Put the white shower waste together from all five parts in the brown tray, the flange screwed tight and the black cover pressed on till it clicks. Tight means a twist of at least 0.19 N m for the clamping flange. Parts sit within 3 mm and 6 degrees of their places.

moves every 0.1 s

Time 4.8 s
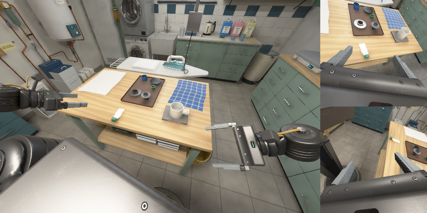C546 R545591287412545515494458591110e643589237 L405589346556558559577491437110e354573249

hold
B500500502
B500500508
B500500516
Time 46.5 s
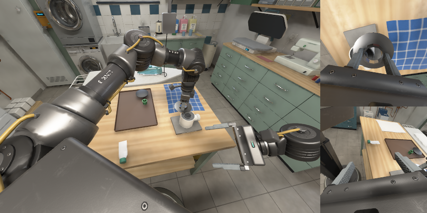C546 R545591287412546515494458591110e642589237 L541621365500600499523501597056e486533345

L529499497501488499500
L514499499
L504500500
L499500500500500500500
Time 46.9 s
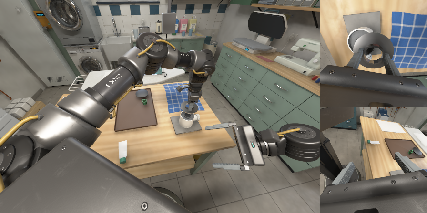C546 R545591287412545515494458591110e642589237 L548621364500600500512500599056e493534341

hold
hold
hold
hold
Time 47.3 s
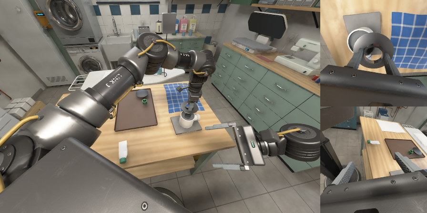C546 R545591287412545515494458591110e642589237 L548621364500600500512500599056e493534341

hold
hold
L498500490
L496501480
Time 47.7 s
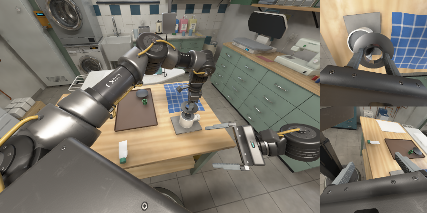C546 R545591287412545515494458591110e643589237 L548621364500600500512500599056e493534341

L494507474500499500500
L493513477
L495516485
L498514494
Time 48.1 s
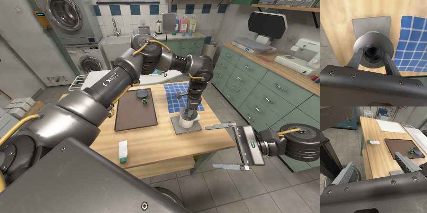C546 R545591287412545515494458591110e643589237 L546625355500600500511500599056e489536344

L500510499
L500506500
L500502499
hold
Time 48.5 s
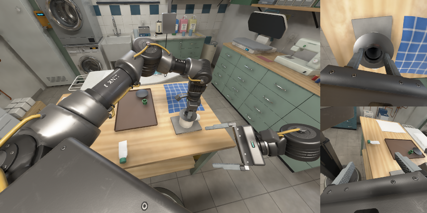C546 R545591287412545515494458591110e642589237 L546628355500600500511500599056e489538344

hold
L500502500500524500500
L500502500500547500500e503489496
L500502500500561500500
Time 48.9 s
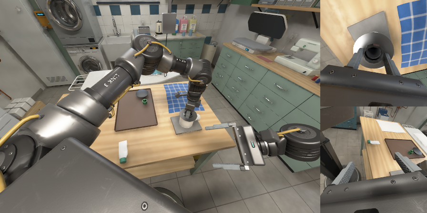C546 R545591287412546515494458591110e643589237 L546628355500600500548500587056e490536344

L500502500500562500500
L500502500500562500500
L500501500500562500500
L500501499500562500500
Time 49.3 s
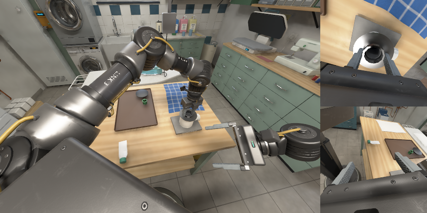C546 R545591287412545515494458591110e643589237 L546628355500600500595500533056e491530342

L500501499500562500500e501495498
L500501499500562500500
L500501499500562500500e501501500
L500501499500562500500e499502501
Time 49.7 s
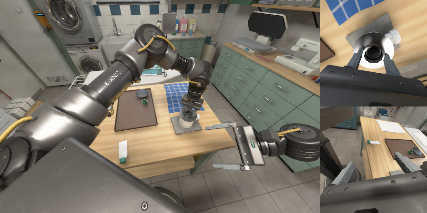C546 R545591287412545515494458591110e642589237 L546628355500600500582500442056e492529340

L500501499500562500500
L499501499500561500500e500499500
L499501499500561500500e498503502
L499501499500562500500e498503502
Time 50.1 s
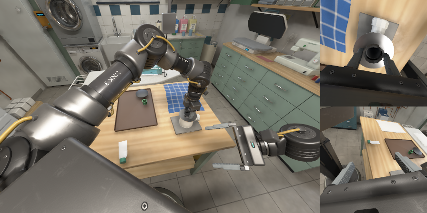C546 R545591287412545515494458591110e642589237 L546628355500600500512500401056e492529340

L499500500500561500500e498501501
L499500500500561500500e500500500
L499500500500561500500e500500500
L499500500500562500500e500499500
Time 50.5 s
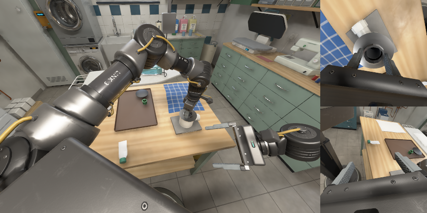C546 R545591287412545515494458591110e642589237 L546628355500600500434500425056e492529341

L499500500500558500500e500500500
L499500500500538500500
L499500500500517500500
hold
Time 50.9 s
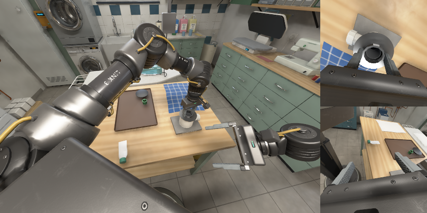C546 R545591287412545515494458591110e642589237 L546628354500600500408500461056e492528340

hold
L499500500500500500514
L499500500500500500512
L500500500
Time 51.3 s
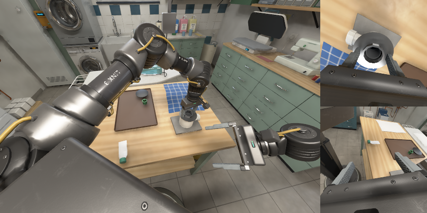C546 R545591287412545515494458591110e642589237 L546628354500600500408500461068e492528340

hold
L501500500500496500500
L500499500500478500500
L501499500500457500500
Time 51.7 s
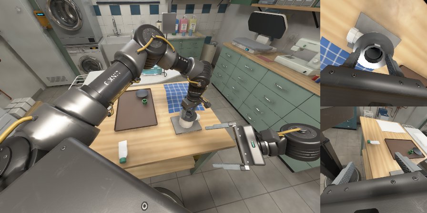C546 R545591287412545515494458591110e642589237 L546628355500600500417500444068e492529341

L500499500500444500500
R500500500 L499500500500441500500
R500500500 L499499500500441500500
L500500499500441500500
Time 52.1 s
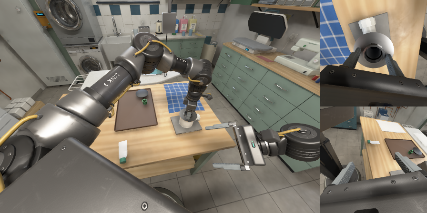C546 R545591287412545515494458591110e643589237 L546627354500600500482500402068e490534343

L500500500500441500500
L499500500500441500500e499506502
L499500500500441500500
L500500500500441500500e500500500
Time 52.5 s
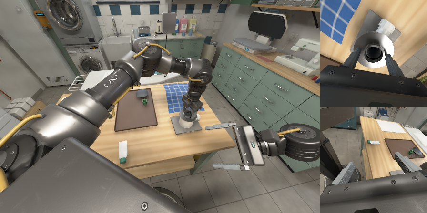C546 R545591287412545515494458591110e642589237 L546628354500600500558500419068e489538344

L500501500500441500500e501498499
L500500500500441500500
L500500499500441500500e500500500
L500500500500441500500e501498499
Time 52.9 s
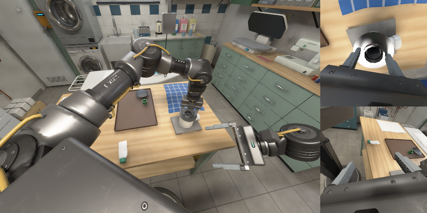C546 R545591287412545515494458591110e642589237 L546628354500600500599500486068e489539345

L500499500500441500500e501497499
L500500499500441500500e502499499
L500500499500440500500e500501500
L500500500500440500500e500500500
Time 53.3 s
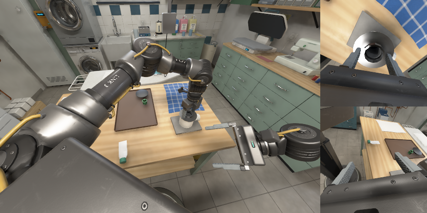C546 R545591287412545515494458591110e642589237 L546628354500600500579500561068e489538344

L499500500500440500500e500500500
L499500500500441500500e500500500
L500500500499442500500e500501500
L500500500499441500500e500501500
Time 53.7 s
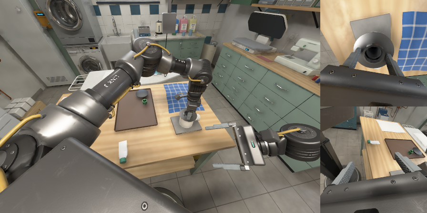C546 R545591287412545515494458591110e642589237 L546628355500600500511500599068e489538344

L500500500500440500500e500500500
L500500500500440500500e501501500
L500500500500441500500e500500500
L499500500500445500500
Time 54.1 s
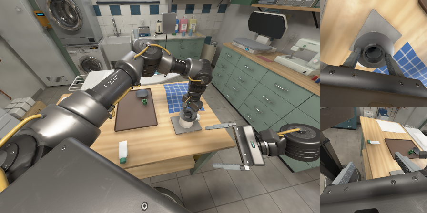C546 R545591287412545515494458591110e642589237 L546628355500600500436500577068e489538344

L499500500500463500500
L500500500500484500500
L500500500
hold
L500500499500500500476
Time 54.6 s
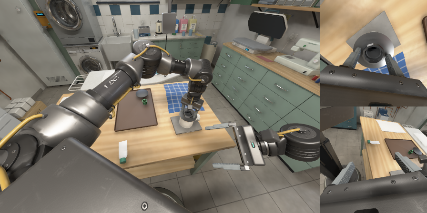C546 R545591287412545515494458591110e642589237 L546628354500600500420500560068e489540345

hold
hold
hold
L500500500500504500500e500495499
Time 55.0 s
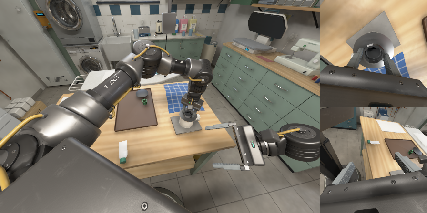C546 R545591287412545515494458591110e642589237 L546628354500600500420500559056e489540345

L500500500500523500500
L500500500500544500500
L500500500500556500500
L500500500500558500500e504486495
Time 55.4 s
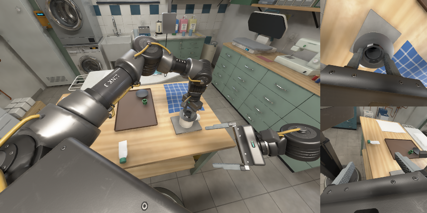C546 R545591287412545515494458591110e643589237 L546628355500600500456500590056e490536344

L500500500500559500500
L500500500500559500500
L500500500500559500500e504485494
L500500500500559500500
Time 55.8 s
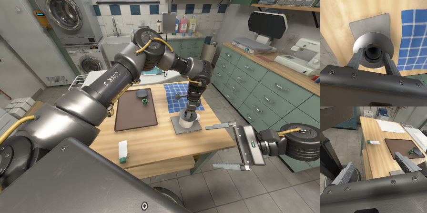C546 R545591287412545515494458591110e642589237 L546628355500600500535500594056e491531342

L500500499500559500500e503494497
L500500499500559500500e501501500
L500500499500559500500e501504501
L500500499500559500500
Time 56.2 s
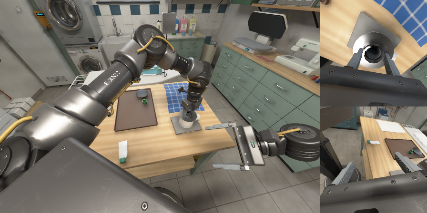C546 R545591287412545515494458591110e642589236 L546628354500600500592500540056e492529341

L500500499500559500500e500500500
L500500499500559500500e500503501
L500500499500559500500
L500500499500559500500e502500499
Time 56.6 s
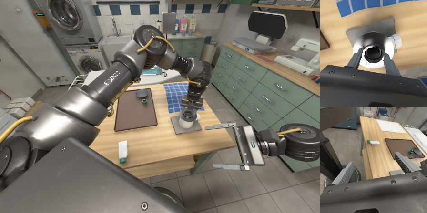C546 R545591287412545515494458591110e642589237 L546628354500600500592500461056e492529340

L500500499500558500500e500503501
L500500499500559500500
L500500499500559500500e500500500
L500500499500559500500e499502501
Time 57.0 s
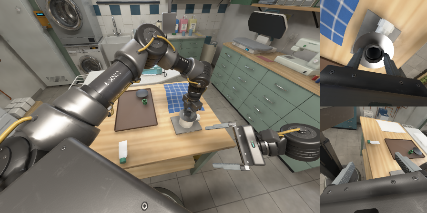C546 R545591287412545515494458591110e642589237 L546628354500600500536500407056e492529340

L499500499500559500500e498503502
L499500500500559500500
L499500500500559500500e500500500
L500500500500559500500e500503501
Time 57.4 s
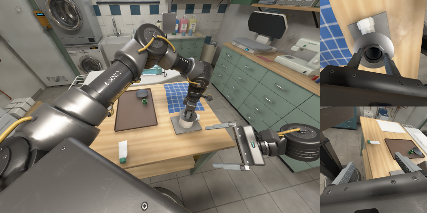C546 R545591287412545515494458591110e642589237 L546628355500600500458500409056e492529340

L500500500500559500500
L500500500500555500500
L500500500500537500500
hold
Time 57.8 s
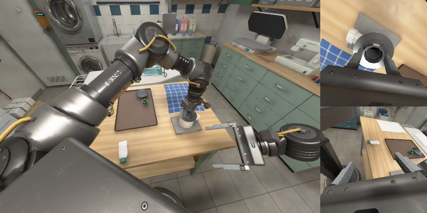C546 R545591287412546515494458591110e643589237 L546629355500600500411500454056e493527339

hold
L500500500500500500500
hold
L500500500500500500514
L500500500500500500512
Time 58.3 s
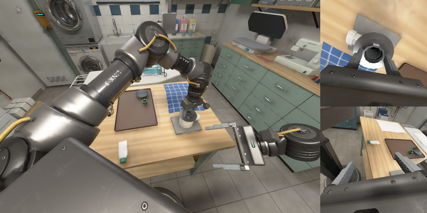C546 R545591287412545515494458591110e642589237 L546629354500600500408500460056e493527339

hold
hold
hold
hold
L499500500500488500500
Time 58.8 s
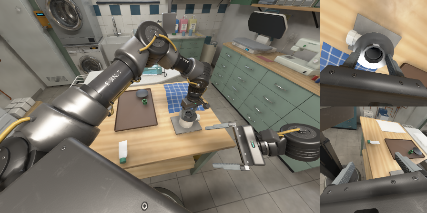C546 R545591287412545515494458591110e642589237 L546629354500600500409500460068e493527339

L500499500500467500500
L500499500500449500500
L500499500500442500500
L500500500500442500500
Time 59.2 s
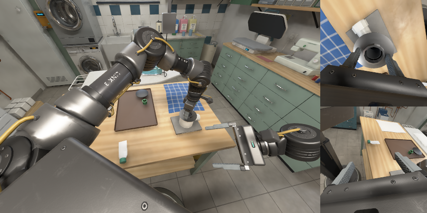C546 R545591287412545515494458591110e642589237 L546628354500600500453500412068e492531341

L500500500500441500500
L500500500500441500500
L500500499500441500500
L499500499500441500500
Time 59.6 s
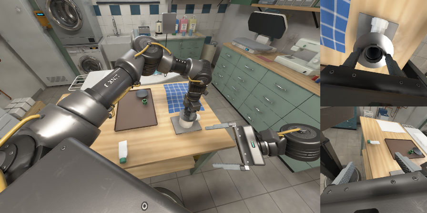C546 R545591287412545515494458591110e642589237 L546628354500600500522500402068e490537344

L499500500500441500500e498505502
L500500500500440500500e500500500
L500499500500441501500e502500499
L500499499500441500500e500500500
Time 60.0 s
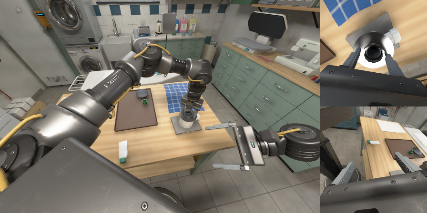C546 R545591287412545515494458591110e642589237 L546628355500600500590500457068e489538344

L500500500500441500500e502499499
L500500500500441500500e499498500
L500500500500441500500e502499499
L500500500500441500500
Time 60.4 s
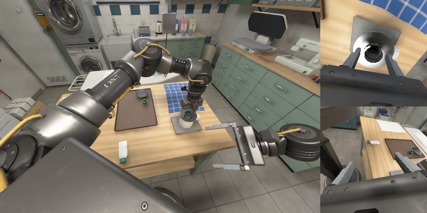C546 R545591287412545515494458591110e642589237 L546628354500600500594500535068e489538344

L500500500500441500500e501502500
L499500500500440500500e500500500
L500500500500441500500e501498499
L499500499500441500500e500500500
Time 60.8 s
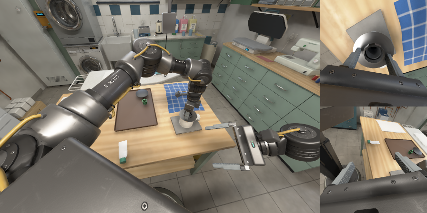C546 R545591287412545515494458591110e642589237 L546628355500600500539500592068e489538344

L500500500500441500500e500500500
L500500500500441500500e500500500
L500500500499441500500e500501500
L499500500499441500500e500499500
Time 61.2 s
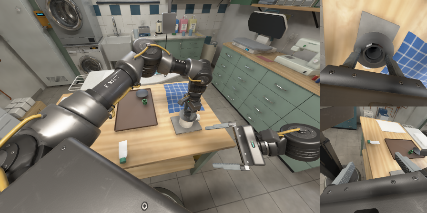C546 R545591287412545515494458591110e642589237 L546628354500600500461500592068e489538344

L500500500500441500500
L500500500500453500500
L500500499500474500500
L499500500
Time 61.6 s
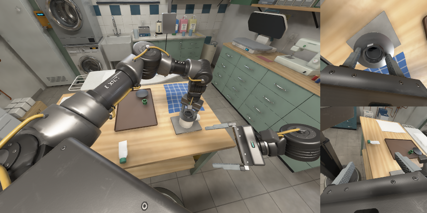C546 R545591287412545515494458591110e642589237 L546629354500600500420500560068e489541345

hold
hold
L500500500500500500476
hold
hold
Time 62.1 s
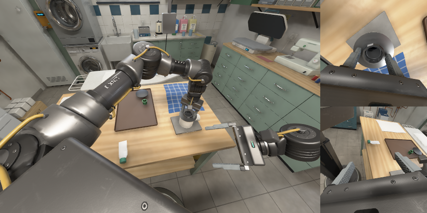C546 R545591287412545515494458591110e642589237 L546629355500600500420500559060e489541345

hold
hold
hold
L500500500500513500500
L500500500500534500500e503490497
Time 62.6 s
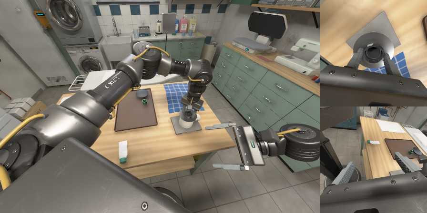C546 R545591287412545515494458591110e642589237 L546629355500600500423500563056e489541345

L500500500500551500500
L500501500500558500500
L500501500500559500500e503485495
L500500500500559500500
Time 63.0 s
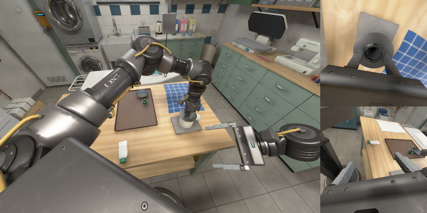C546 R545591287412545515494458591110e643589237 L546629355500600500485500599056e490535343

L500500500500559500500
L500500500500559500500
L500500500500560500500
L500500499500560500500e503493497
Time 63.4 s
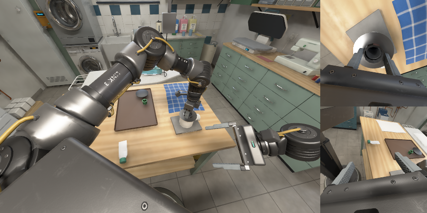C546 R545591287412545515494458591110e643589237 L546628355500600500561500579056e492530341

L500500499500559500500e501498499
L500500499500559500500e499502501
L500500499500559500500
L500500499500558500500e500499500
